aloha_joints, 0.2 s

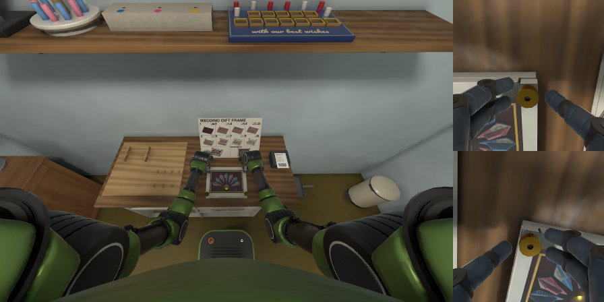R joints -11 8 77 5 -47 171, 570 -118 868, -4 -1 -100, -95 -31 5, 36, tips 0 -27 146, 12 26 146, -12 26 147. L joints -13 7 77 -5 -47 -171, 569 122 868, -4 0 -100, 99 -11 -4, 35, tips 0 27 145, 12 -24 146, -12 -26 146. Torso joints 794. Base. Head 0 57. Camera 124 1 1786, 53 0 -85, 0 -100 0
[-0.221, 0.130, 1.347, -0.095, -0.813, -2.989, 0.28, 0.000, 0.027, 0.145, 0.012, -0.024, 0.146, -0.012, -0.026, 0.146, -0.198, 0.139, 1.337, 0.095, -0.818, 2.982, 0.28, 0.000, -0.027, 0.146, 0.012, 0.026, 0.146, -0.012, 0.026, 0.147, 0.794, 0.000, 0.000, 0.000, -0.002, 1.001]

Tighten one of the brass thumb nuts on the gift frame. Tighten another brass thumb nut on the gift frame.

[-0.221, 0.130, 1.347, -0.094, -0.812, -2.987, 0.30, 0.000, 0.028, 0.146, 0.012, -0.027, 0.147, -0.012, -0.028, 0.147, -0.197, 0.140, 1.337, 0.095, -0.818, 2.981, 0.30, 0.000, -0.028, 0.146, 0.012, 0.028, 0.146, -0.012, 0.027, 0.147, 0.794, 0.000, 0.000, 0.000, -0.001, 1.001]
